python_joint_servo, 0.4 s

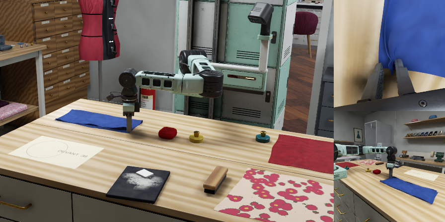R joints -36 91 -91 113 90 92 169, 662 -246 18, -1 0 -100, -91 -41 1, 20. Torso joints 699. Camera 2324 608 724, -88 -36 -32, -39 92 3
arm.servo_j([-0.634, 1.592, -1.597, 1.979, 1.573, 1.604, 2.944])
arm.gripper.move(0.020)
torso.move(0.699)

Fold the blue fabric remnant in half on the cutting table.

arm.servo_j([-0.631, 1.587, -1.593, 1.963, 1.578, 1.601, 2.940])
